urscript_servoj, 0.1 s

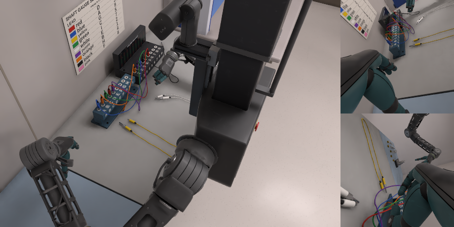R joints -5 32 20 106 101 -95 -111, 426 -310 100, 49 47 -73, -36 88 32, 12, tips 18 28 106, 17 66 108, 6 44 74, -10 40 66. L joints 26 60 -9 117 95 -89 -33, 444 287 226, 0 0 -100, -34 94 0, 96, tips 15 12 123, 21 -106 124, 4 -106 125, -13 -107 122. Torso joints 382. Base. Camera -86 666 1148, 26 -60 -76, -90 -43 3
servoj([-0.0836, 0.5576, 0.3484, 1.8585, 1.7639, -1.6538, -1.9454]) # right
rq_move(223) # right
set_thumb([0.018, 0.028, 0.106]) # right
set_index([0.017, 0.066, 0.108]) # right
set_middle([0.006, 0.044, 0.074]) # right
set_ring([-0.010, 0.040, 0.066]) # right
servoj([0.4552, 1.0467, -0.1541, 2.0339, 1.6501, -1.5454, -0.5771]) # left
rq_move(0) # left
set_thumb([0.015, 0.012, 0.123]) # left
set_index([0.021, -0.106, 0.124]) # left
set_middle([0.004, -0.106, 0.125]) # left
set_ring([-0.013, -0.107, 0.122]) # left
set_torso([0.382])
set_base([0.000, 0.000, 0.0000])

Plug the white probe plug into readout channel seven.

servoj([-0.0887, 0.5642, 0.3239, 1.8320, 1.7510, -1.6983, -2.1226]) # right
rq_move(221) # right
set_thumb([0.017, 0.027, 0.106]) # right
set_ring([-0.010, 0.040, 0.065]) # right
set_base([0.000, 0.000, -0.0001])
